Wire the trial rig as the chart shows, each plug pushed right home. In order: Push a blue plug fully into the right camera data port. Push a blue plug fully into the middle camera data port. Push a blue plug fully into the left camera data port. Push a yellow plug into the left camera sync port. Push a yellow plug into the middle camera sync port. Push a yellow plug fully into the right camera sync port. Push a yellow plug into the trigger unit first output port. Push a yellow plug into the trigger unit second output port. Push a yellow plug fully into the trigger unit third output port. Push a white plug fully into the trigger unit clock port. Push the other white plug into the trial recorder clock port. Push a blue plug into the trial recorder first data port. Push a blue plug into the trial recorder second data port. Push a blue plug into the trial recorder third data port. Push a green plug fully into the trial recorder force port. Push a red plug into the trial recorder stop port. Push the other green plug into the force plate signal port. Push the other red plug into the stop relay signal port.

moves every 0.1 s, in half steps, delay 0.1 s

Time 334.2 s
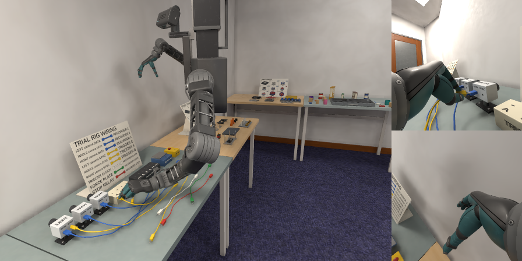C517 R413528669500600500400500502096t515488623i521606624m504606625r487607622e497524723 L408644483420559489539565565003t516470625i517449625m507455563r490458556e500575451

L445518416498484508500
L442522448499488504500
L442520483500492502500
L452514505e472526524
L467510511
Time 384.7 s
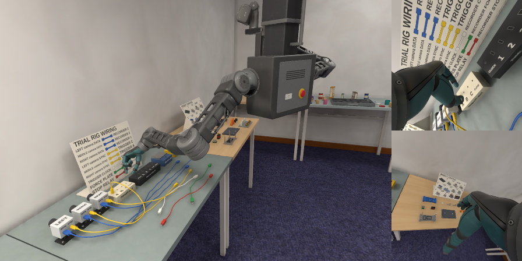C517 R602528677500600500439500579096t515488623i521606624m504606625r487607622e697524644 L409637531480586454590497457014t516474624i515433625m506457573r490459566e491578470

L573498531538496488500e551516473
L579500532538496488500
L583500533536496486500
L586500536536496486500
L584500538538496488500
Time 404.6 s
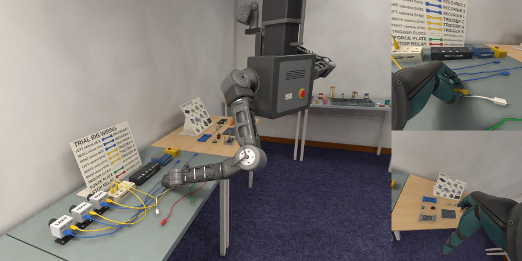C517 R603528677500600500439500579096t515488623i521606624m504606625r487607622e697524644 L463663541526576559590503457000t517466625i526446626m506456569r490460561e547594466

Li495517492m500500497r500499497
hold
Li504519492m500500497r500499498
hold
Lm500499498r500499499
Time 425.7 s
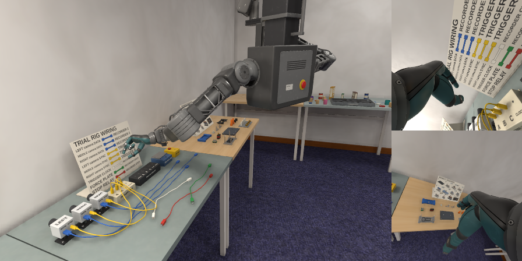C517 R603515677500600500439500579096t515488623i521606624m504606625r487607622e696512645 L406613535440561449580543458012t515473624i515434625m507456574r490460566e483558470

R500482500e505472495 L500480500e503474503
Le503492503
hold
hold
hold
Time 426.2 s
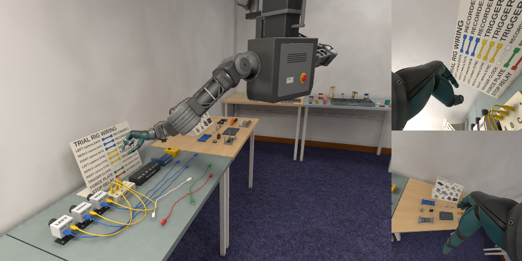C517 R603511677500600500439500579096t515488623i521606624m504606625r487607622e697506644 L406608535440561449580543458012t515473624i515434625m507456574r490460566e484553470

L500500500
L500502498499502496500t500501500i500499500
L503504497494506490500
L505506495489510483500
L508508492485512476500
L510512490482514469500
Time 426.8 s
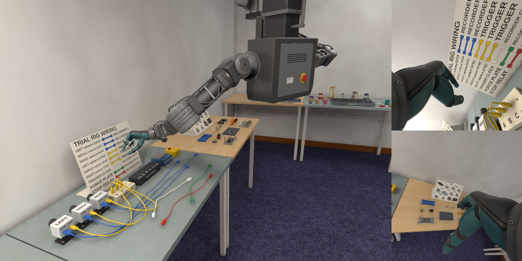C517 R603511677500600500439500579096t515488623i521606624m504606625r487607622e697506644 L406609535442563448581537454013t515473624i515433625m507456574r490460566e483550469

L513514487477518464500
L513516487476520460500
L513516487475522457500
L514518485475522455500
L516520483473522457500
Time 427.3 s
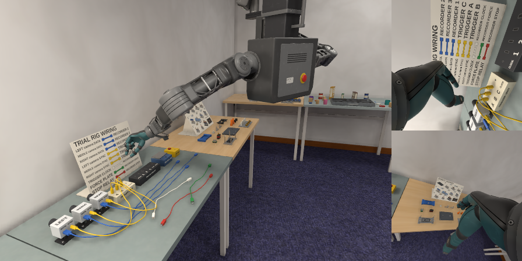C517 R603511677500600500439500579096t515488623i521606624m504606625r487607622e697506644 L410613531454569444578501438014t515473624i515433625m507456574r490460566e477536466

L516520483473522457500
L518520484472524459500
L519520482474524459500
L521522478474526461500
L524524477474530463500
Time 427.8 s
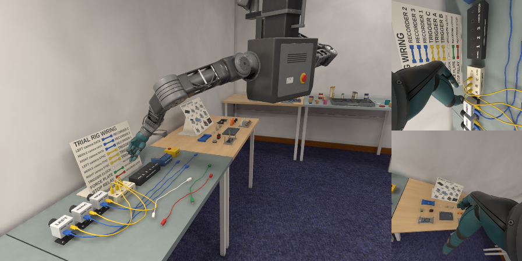C517 R603511677500600500439500579096t515488623i521606624m504606625r487607622e697506644 L415618526467568435557459429014t515473624i515433625m507456574r490460566e473527468

L526524475473534465500
L527524473473534465500
L529524472475536466500
L529522472477538466500
L527522471481538467500
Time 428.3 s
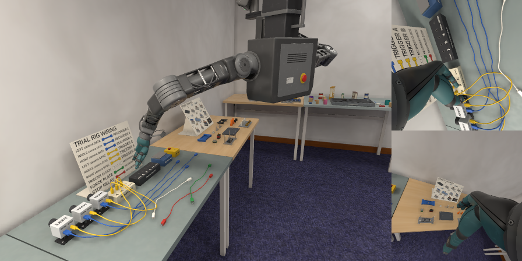C517 R603511677500600500439500579096t515488623i521606624m504606625r487607622e697506644 L421624519468562429518430431014t515473624i515433625m507456574r490460566e472528469

L527522471483538467500
L529522472485540466500
L527522471486540464500
L527522471488540464500
L527522471490538463500
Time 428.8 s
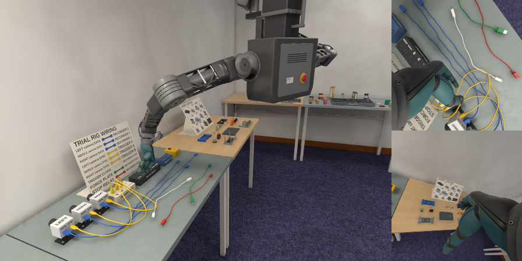C517 R603511677500600500439500579096t515488623i521606624m504606625r487607622e697506644 L428630512461562432474422444014t515473624i515433625m507456574r490460566e472528469

L526520469490536461500
L525520471491536459500
L523518472491534457500
L522518474492532455500
L522516474492530455500
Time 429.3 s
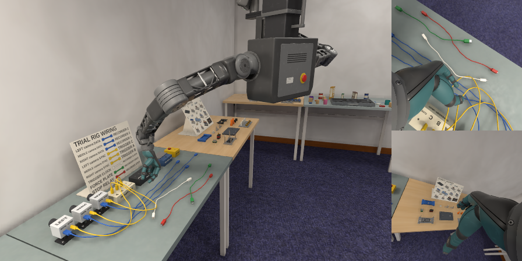C517 R603511677500600500439500579096t515488623i521606624m504606625r487607622e697506644 L435635505464570439433435465014t515473624i515433625m507456574r490460566e473533470

L520516476492528455500
L518516475490526453500
L517516477488524452500
L519516478488524452500
L517518479490524453500
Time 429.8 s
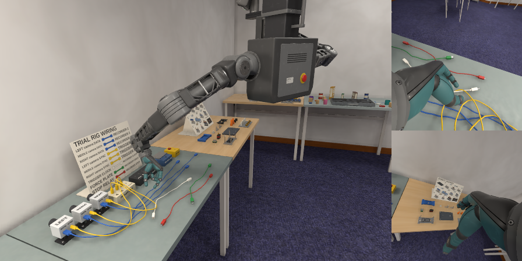C517 R603511677500600500439500579096t515488623i521606624m504606625r487607622e697506644 L440640499480577440406467488014t515473624i515433625m507456574r490460566e475545475

L515522479491522457500
L511530480492520463500
L503542478494514474500
L497550479495508485500
L493544484497504493500
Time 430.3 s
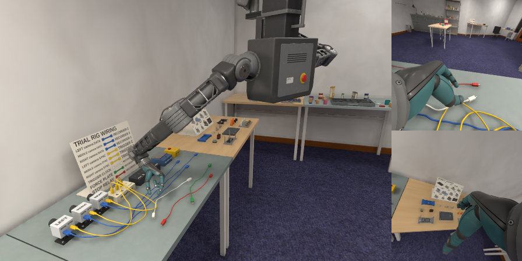C517 R603511677500600500439500579096t515488623i521606624m504606625r487607622e697506644 L444646493496577437400501507014t515473624i515433625m507456574r490460566e476557487

L494532490
L497514495
hold
hold
hold
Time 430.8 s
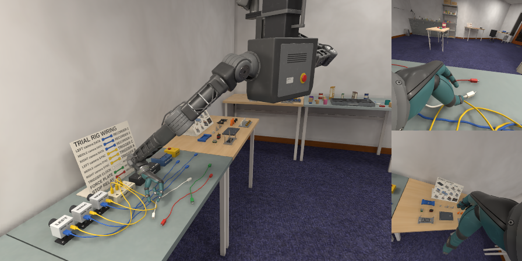C517 R603511677500600500439500579096t515488623i521606624m504606625r487607622e697506644 L443653491497577436400504509014t515473624i515433625m507456574r490460566e477562494

hold
L501506488500506500500t500501500i500499500
L502512474500514500500
L503516460500522500500
L504520456500524500500
L501528459500520500500
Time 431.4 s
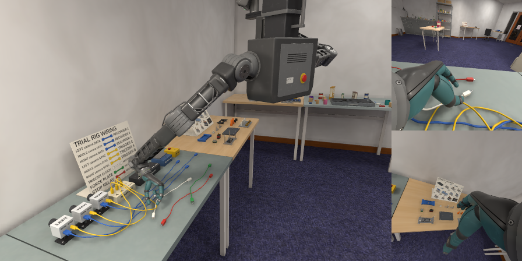C517 R603511677500600500439500579096t515488623i521606624m504606625r487607622e697506644 L443655486492577436402504517015t515474624i515433625m507456574r490460566e478561491

L501534469500514500500
L502532484
L500524492
hold
L500504500
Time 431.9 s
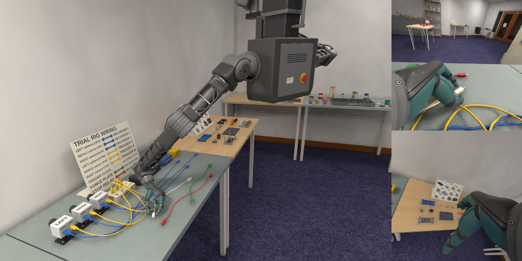C517 R603511677500600500439500579096t515488623i521606624m504606625r487607622e697506644 L443662480485577438404504528015t515474624i515433625m507456574r490460566e480564492

hold
hold
hold
L500504500
L500506500
L500506500
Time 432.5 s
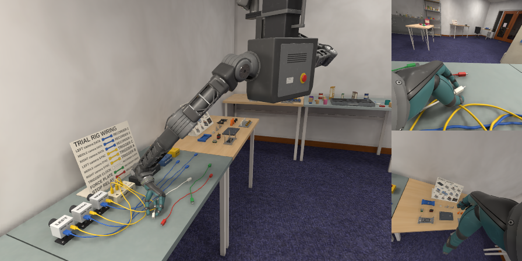C517 R603511677500600500439500579096t515488623i521606624m504606625r487607622e697506644 L443663480485577438404504528015t516474624i515433625m507456574r490460566e480564493

hold
Lt498502500
Lt497502501
Lt497503501
Lt498497501i500504500
Lt498496500
Lt498496500i500505500
Lt498495500i500505500
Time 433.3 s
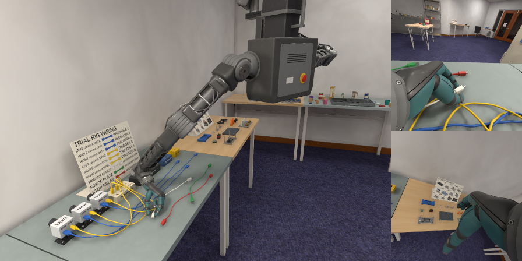C517 R602511677500600500439500579096t515488623i521606624m504606625r487607622e697506644 L442663480485577438404503528011t517471625i515435625m507456574r490460566e480564493

Lt498495500i500505500
Lt498495500i501505500
Lt498494499i501505500
Lt498493499i501505500
Lt497495498i500503499
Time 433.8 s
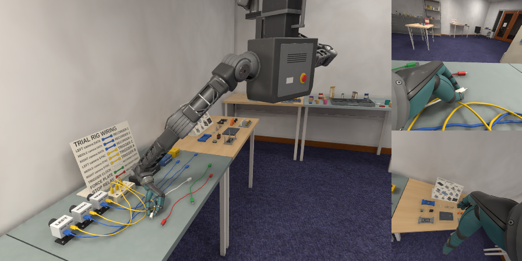C517 R602511677500600500439500579096t515488623i521606624m504606625r487607622e697506644 L442663480485577438404503528003t518467625i516442626m507456574r490460566e480564493

Lt498487496i501511496m500500498r500500498
Lt499480493i503518493m500500497r500500497
Lt500478492i504520492m500500497
Lm500500497r500500497
Lm500500497r500500497
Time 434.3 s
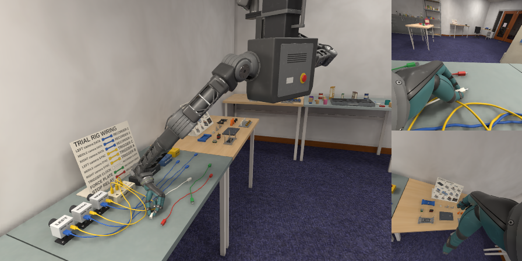C517 R602511677500600500439500579096t515488623i521606624m504606625r487607622e697506644 L443663480485577437404504528000t518465625i518443626m507456572r490460563e480565493

Lm500500497
Lt500480493i494518492m500500497r500500497
hold
Lm500500497r500499497
hold
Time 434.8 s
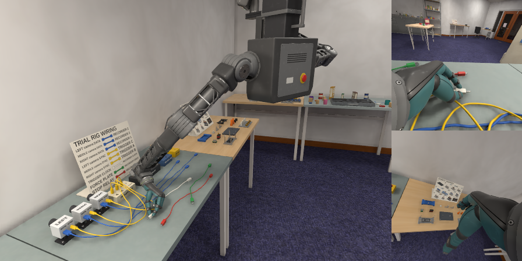C517 R602511676500600500439500579096t515488623i521606624m504606625r487607622e697506644 L442663479485576437404504528000t516464624i520443626m507456567r490460559e480565493

Lm500500497r500499498
hold
L506490501
L508472500m500499499r500498499
L504446501502498502500t502482493i501518492
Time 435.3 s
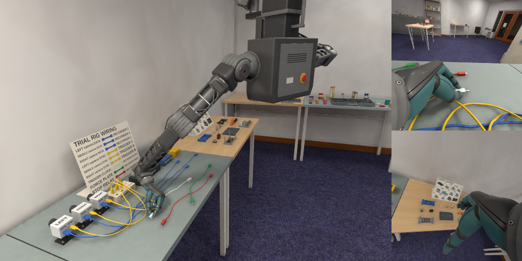C517 R603511677500600500439500579096t515488623i521606624m504606625r487607622e697506644 L443662480485577438404504528000t515464624i518443626m507456564r490459556e480564492

L497424505503492507500t502488496i500513495m500499499
L485404519505484513500t502490497i499511496
L476392532510474521500t502488496i500513495
L465388543512466527500t503485495i502515494
L460390548514462530500t503483495i503517494
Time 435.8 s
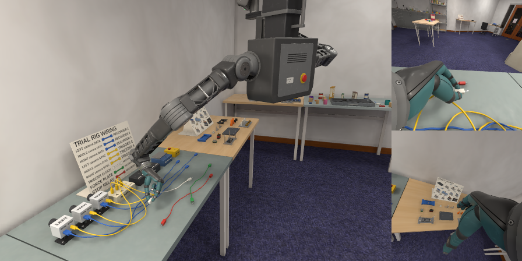C517 R603510677500600500439500579096t515488623i521606624m504606625r487607622e697506644 L442643483484578439402494518000t514464624i516443626m507455563r490457556e476548477

L462410549515460532500t502482494i503518493
L465432545515460532500t503480493i503520492
R500500500 L468458542515460532500
L468478540515460532500t503482493i503519492
L471490537515460534500t503484494i503517493
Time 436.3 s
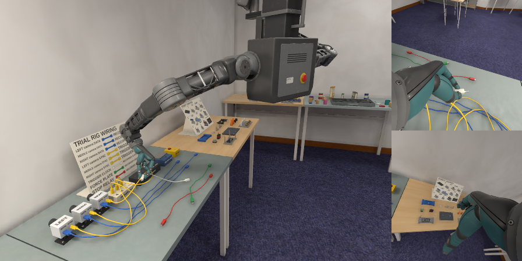C517 R603511677500600500439500579096t515488623i521606624m504606625r487607622e697506644 L433623494482580443407467483000t513463624i516442626m507455562r490457556e471529471

L471496537517460535500t503486495i503516494
L471498537517460533500t503485495
L471500537515460532500t503483494i503518493
L473500537515462532500t503481493i503519492
L474500535515462534500t503480493i503520492
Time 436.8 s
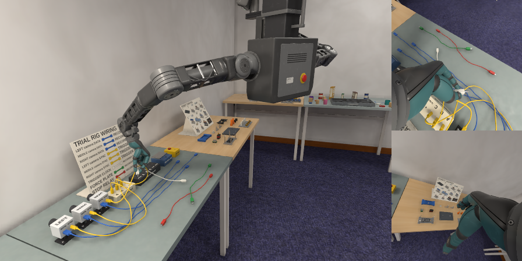C517 R603510677500600500439500579096t515488623i521606624m504606625r487607622e697506644 L425622503477581446433447448000t513464624i516443626m507455562r490457556e470519470

L474500535517462535500
L474500535517462533500
L473500537515462532500
L474502535515460534500t505483494i504519493
L474502535515460534500t504488496i502514495
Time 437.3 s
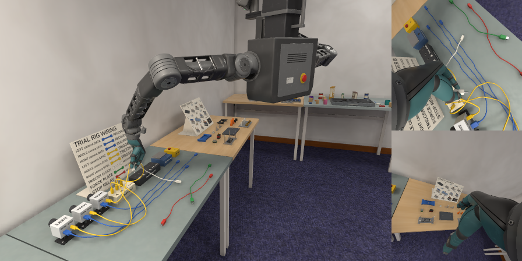C517 R603510677500600500439500579096t515488623i521606624m504606625r487607622e697506644 L418622512472580448471441425000t511463624i516443626m507455562r490457556e469510471

L474500535515462534500t504490497i502512496
L474502535515462532500t504491497i500510496
L476506533515460532500t504488497i501512496
L477510528515460534500t504489497i501511496
L480512526515460534500t504487496i502513495
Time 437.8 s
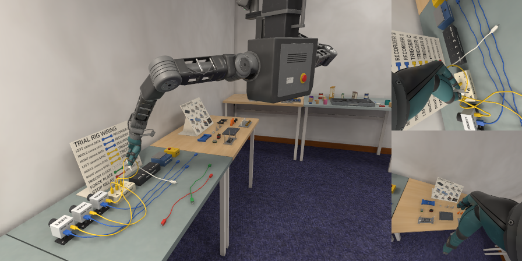C517 R603510677500600500439500579096t515488623i521606624m504606625r487607622e697506644 L412622521467578447516449415000t512464624i517443626m507455562r490457556e469513471

L482514525515460534500t504485495i503515494
L482514525517460535500t504483495i503517494
L483516523516460537500t504482494i502518493e516578504
L483520519514460536500t504480493i502520492e521586509
L483520519513462534500e525596516
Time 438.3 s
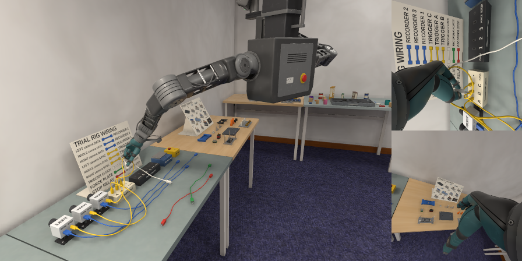C517 R603510677500600500439500579096t515488623i521606624m504606625r487607622e697506644 L407626528463575445557471423000t513463624i517443626m507455562r490457556e472529470

L484522517513462534500e530600521
L484524517513460534500e531598534
L483526519513460534500
L485528519513464532500
L488532516512468529500
